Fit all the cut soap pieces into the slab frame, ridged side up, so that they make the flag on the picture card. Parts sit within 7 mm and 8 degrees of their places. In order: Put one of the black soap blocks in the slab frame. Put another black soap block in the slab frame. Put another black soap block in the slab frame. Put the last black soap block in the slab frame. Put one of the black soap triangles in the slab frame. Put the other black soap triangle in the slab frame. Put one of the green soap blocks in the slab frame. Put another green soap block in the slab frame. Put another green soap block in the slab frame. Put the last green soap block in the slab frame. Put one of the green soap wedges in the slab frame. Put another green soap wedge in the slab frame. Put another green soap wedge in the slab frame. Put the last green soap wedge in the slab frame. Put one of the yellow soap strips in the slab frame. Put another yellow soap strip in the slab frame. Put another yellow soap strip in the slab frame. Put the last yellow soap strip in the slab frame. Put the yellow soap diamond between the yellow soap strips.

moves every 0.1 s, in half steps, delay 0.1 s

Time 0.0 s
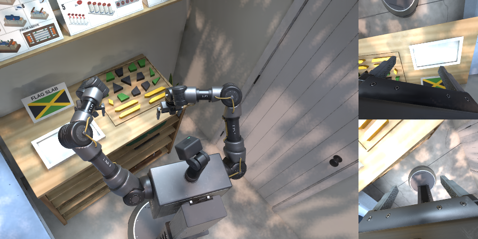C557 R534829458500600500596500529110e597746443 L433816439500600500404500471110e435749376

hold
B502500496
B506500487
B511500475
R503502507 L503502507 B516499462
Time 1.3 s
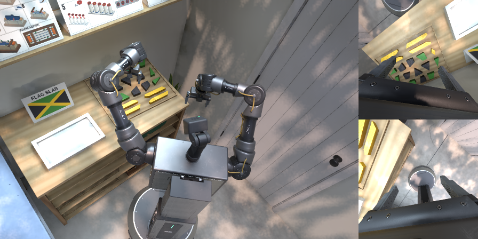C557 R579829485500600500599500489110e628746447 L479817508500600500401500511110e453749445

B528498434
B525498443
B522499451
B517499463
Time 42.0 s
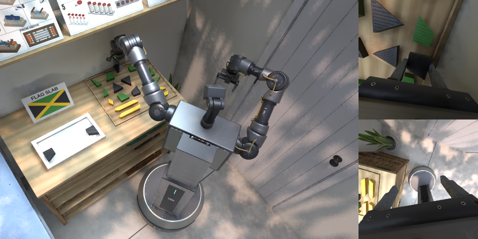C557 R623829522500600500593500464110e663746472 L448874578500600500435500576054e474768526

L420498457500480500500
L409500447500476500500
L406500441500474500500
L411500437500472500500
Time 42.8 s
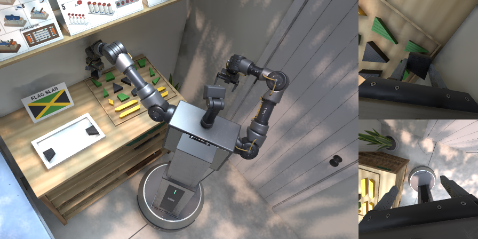C557 R623829522500600500593500464110e663746472 L415874556500600500414500551054e456771511

L423500421498474500500
L428498420500474500500
L430498416500474502500
L433498414500474502500
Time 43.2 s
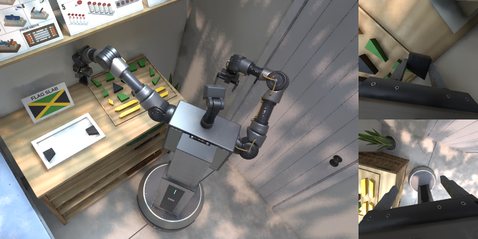C557 R623829522500600500593500464110e663746472 L398874538500600500405500532054e447773500

L437498411500472500500
L440496407500472500500
L444498406498474500500
L446498404498474502500
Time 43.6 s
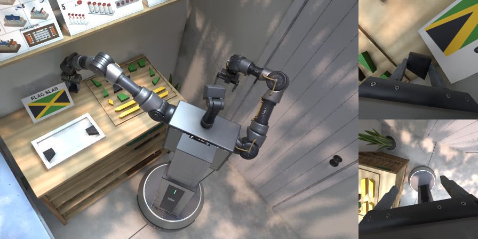C557 R623829522500600500593500464110e663746472 L386874522500600500401500515054e442774491

L453498401500474502500
L455498398500474500500e484504449
L458498394500474500500
L462498395500474500500
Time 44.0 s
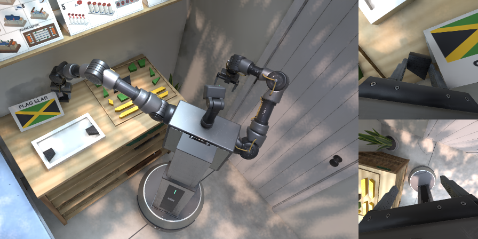C557 R623829522500600500593500464110e663746472 L375874499500600500400500495054e437776478

L466498395500474502500
L470498394498472502500
L475500393498472500500
L479500389500474500500
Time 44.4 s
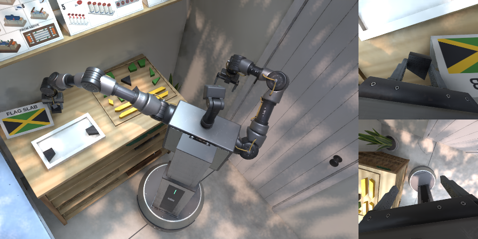C557 R623829522500600500593500464110e663746472 L369874477500600500403500475054e434779466

L483500392500474500500
L487498393500474502500
L491498391498474502500
L496500388498474500500
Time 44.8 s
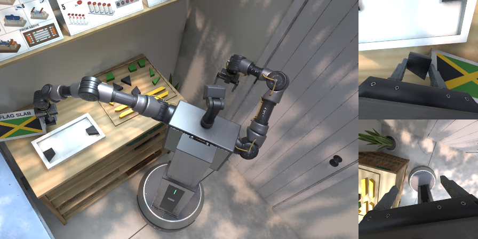C557 R622829522500600500593500464110e663746472 L365874455500600500409500458054e433780453

L499502389500474500500
L501506391500474500500
L503510403500476500500
L506512422498480500500
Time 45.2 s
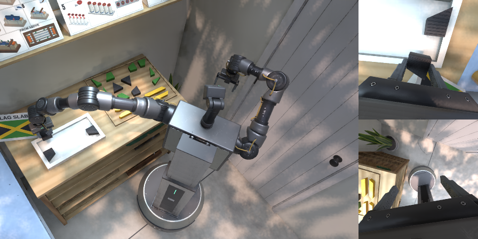C557 R623829522500600500593500464110e663746472 L365875435500600500417500444054e433783443

L507512442498486500500
L504508460498490502500
L501504478
L501500492500498500500
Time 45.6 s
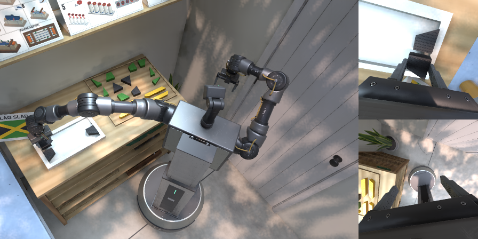C557 R623829522500600500593500464110e663746472 L366878424500600499423500436054e433786436

hold
hold
L498504502
L497508504
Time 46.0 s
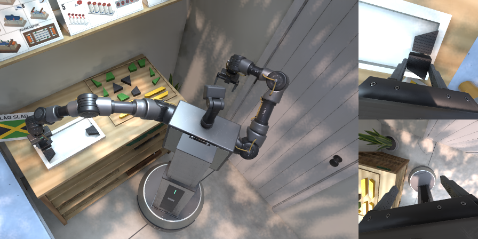C557 R623829522500600500593500464110e663746472 L366878424500600500423500436054e433786436

L497516504
L497522504
L498524502
L500524500
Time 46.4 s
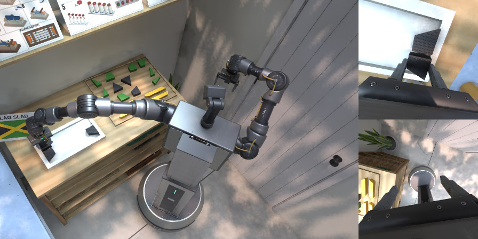C557 R623829522500600500593500464110e663746472 L365882425500600500423500436054e432789436

L500520498
L500518498e497522491
L501508496
L501502496
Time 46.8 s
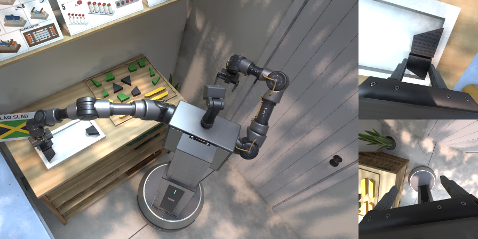C557 R623829522500600500593500464110e663746472 L365886424500600500423500436054e431793436

L501498494
L501500496
hold
hold
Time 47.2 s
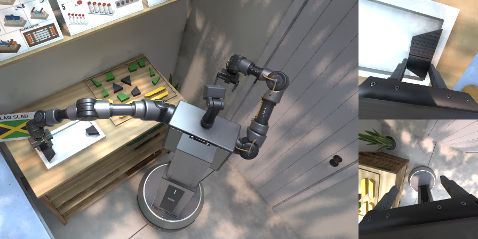C557 R623829522500600500593500464110e663746472 L365886424500600500423500436054e431794435

hold
hold
L500500498500500500514
L500500498500500500510
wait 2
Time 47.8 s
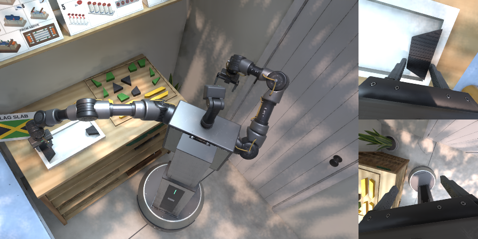C557 R623829522500600500593500464110e663746472 L365886423500600500423500436064e431795435

L500498500
L502488500
L502478500
L500466500
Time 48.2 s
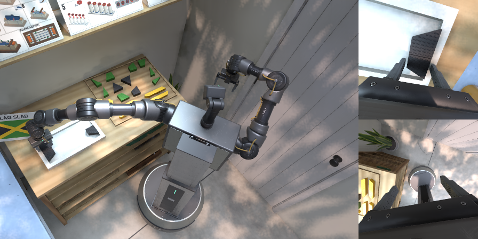C557 R622829522500600500593500464110e663746472 L365885423500600500423500436064e431794435

L500460500
L500470500
hold
hold
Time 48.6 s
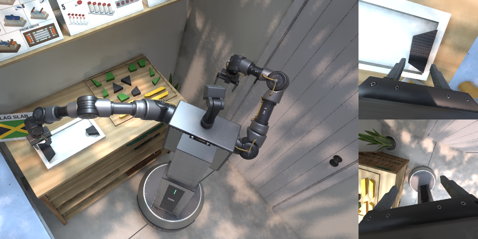C557 R623829522500600500593500464110e663746472 L365878423500600500423500436064e432790435

hold
L504498499498504500503
L508492499494510499497
L512486500488514500500
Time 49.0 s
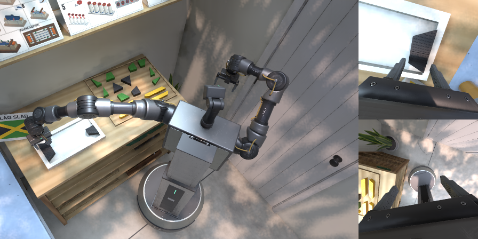C557 R622829522500600500593500464110e663746472 L366878423500600498421499438067e433788436

L516484503484520499496
L519480505480524499500
L521478507478528499496
L521476509476532498496
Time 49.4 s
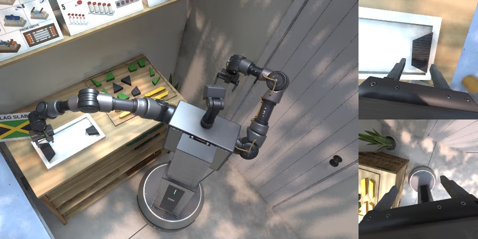C557 R623829522500600500593500464110e663746472 L369874424499599485412492453063e434780442

L519476509476532498500
L518476511476532498496
L516478513476530500496
L516480517474532500500
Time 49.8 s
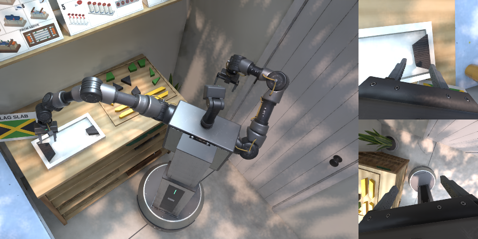C557 R623829522500600500593500464110e663746472 L373870426494595468404486476059e437772453

L516482517474532498500
L513482518476530498496
L511482520476530498500
L511484522476532498496
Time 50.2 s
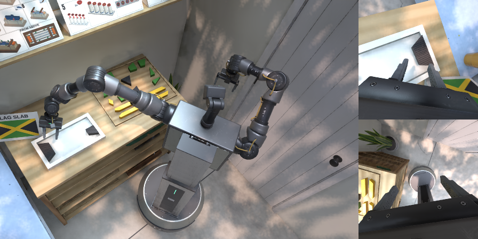C557 R623829522500600500593500464110e663746472 L375866430487589456401484497051e439768462

L511486522476532498500
L509486522476532500496
L506488523476530500500
L504488525474530498496
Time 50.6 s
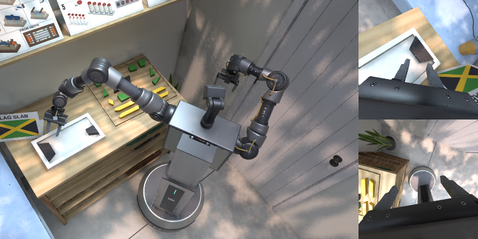C557 R623829522500600500593500464110e663746472 L377863434476580445403486522043e442765474

L502490527474530498500
L500490526476532498500
L498490526476532500500
L496492526476530500500
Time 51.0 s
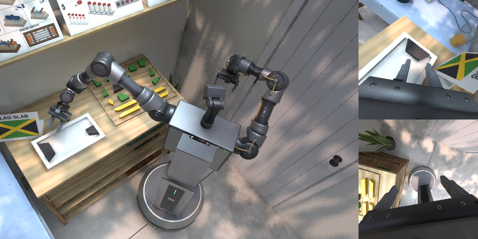C557 R623829522500600500593500464110e663746472 L377861440462569438412494547039e445765487

L496494528476530500500
L491494529476532498500
L489494529474532498500
L487494528474532498500
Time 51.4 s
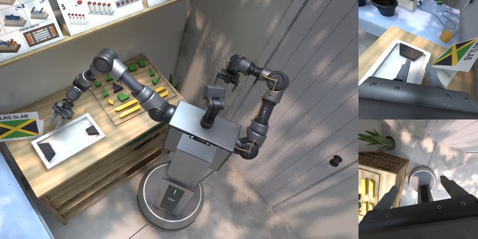C557 R623829522500600500593500464110e663746472 L376860445450559437423503563039e447767492

L485496528476532500500
L483496528476532500500
L481500527476530500500
L478500527476530500500
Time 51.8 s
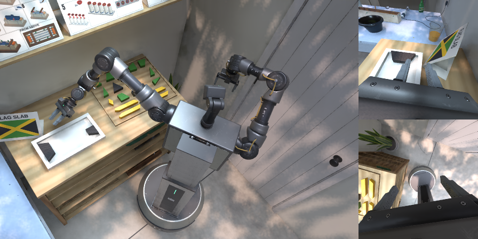C557 R623829522500600500593500464110e663746472 L373859451437549440439516577039e448771499

L474502526476532498500
L472502526474532498500
L470502526476532500500
L468504525476532500500
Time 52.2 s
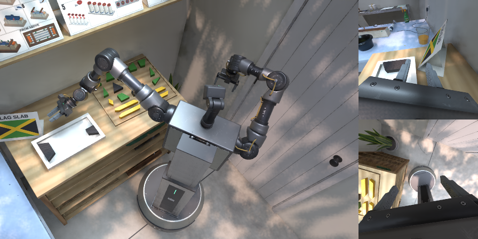C557 R623829522500600500593500464110e663746472 L367860457423538448459533585039e447778504

L466504523476532500500
L466504521478528499500
L471504516482522499500
L476502510488518500500
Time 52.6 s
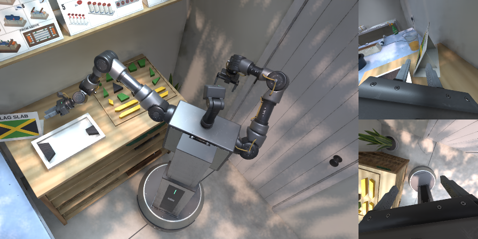C557 R623829522500600500593500464110e663746472 L360861462414531459476547585039e445783505

L483504507492514501500
hold
L498500502498502500500
hold
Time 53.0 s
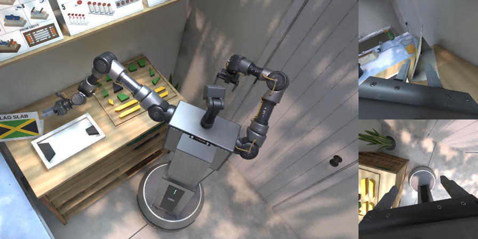C557 R623829522500600500593500464110e663746472 L358861463412530463481550584039e444785505

hold
L494500497500500500503
L487504494500500500492
L478508488
L472510485500500500491
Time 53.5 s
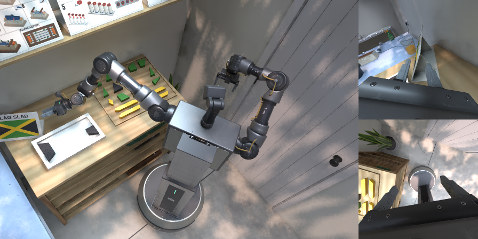C557 R623829522500600500593500464110e663746472 L356862462412530463481550584036e443786504

L464512482500500500497
L458514481
L460514482
L466510484
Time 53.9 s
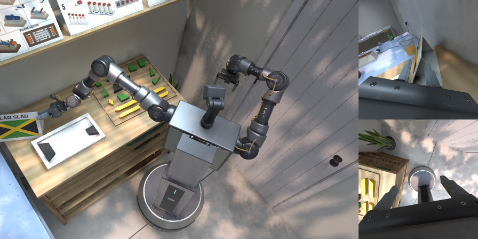C557 R623829522500600500593500464110e663746472 L349864459412530463481550584028e441790502

L476508488
L483506491
hold
hold
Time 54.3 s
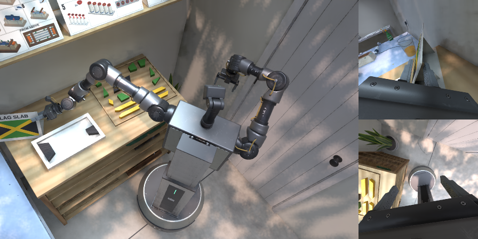C557 R623829522500600500593500464110e663746472 L344866456412529463481550584028e439795501

hold
L500500500500500500491
hold
hold
hold
